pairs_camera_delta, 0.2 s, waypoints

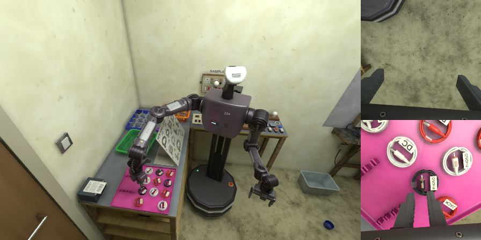R -252 397 1033, -1 81 59, 78 37 -50, 18. L 507 515 1057, 0 80 59, 89 27 -37, 110. Base. Camera 1818, 0 -81 -59

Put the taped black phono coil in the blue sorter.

R: position x=+2 y=+11 z=+2 rotation rx=+0.2 ry=+0.0 rz=+0.1 | L: position x=+0 y=+0 z=+0 rotation rx=-0.1 ry=+0.0 rz=+0.0 | base forward=+0 left=+0 turn_left=+0.0
